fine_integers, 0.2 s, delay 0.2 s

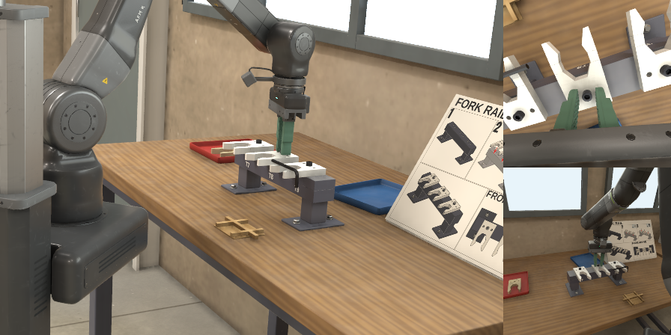R 428 -319 128, 0 0 -100, 84 54 0, 21. Base. Camera -1254 -716 529, 93 26 -25, 28 -96 6
42849,-31932,12792,-15111,-27486,-47,2093,0,0,0

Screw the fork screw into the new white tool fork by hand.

42848,-31881,12851,-12225,-28838,-21,0,-9,1,-1
